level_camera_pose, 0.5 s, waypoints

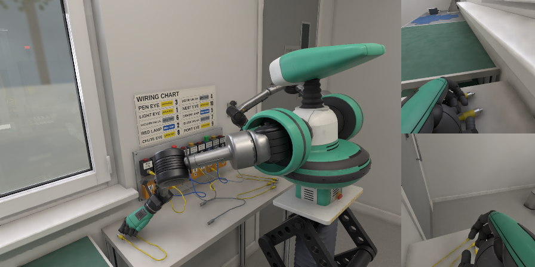R 237 384 1276, -6 85 53, 99 0 10, 10, tips 17 29 106, 17 65 108, 6 43 74, -10 40 66, -21 39 59. L -327 650 896, -41 85 34, 64 0 77, 10, tips 18 -29 106, 17 -65 108, 6 -43 74, -10 -40 66, -21 -40 59. Base. Camera 666, -1 27 96, 100 5 0
R559596569494585553599500510010t500500500i500500500m500500500r500500500l500500500 L418662474459585534564500577010t500500500i500500500m500500500r500500500l500500500 B500500500

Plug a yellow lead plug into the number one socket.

R559596569494585553599500510011 L420667476459585534564500577010t500501500m500500499
